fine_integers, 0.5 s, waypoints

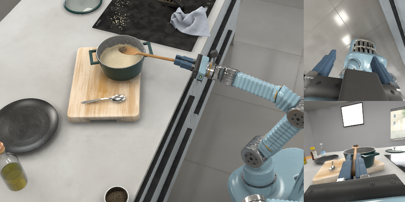R 307 -535 1071, 77 -60 20, -63 -78 6, 12. L 425 203 961, 0 0 -100, 0 -100 0, 94. Camera 878 579 2284, -24 -60 -76, -92 40 -2
30662,-53486,107132,16217,-5002,19453,1190,42455,20271,96101,-31413,1,22,9400

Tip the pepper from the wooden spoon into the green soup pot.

30179,-55177,107162,15939,-5291,19235,31,42434,20266,96124,-31412,1,10,9400
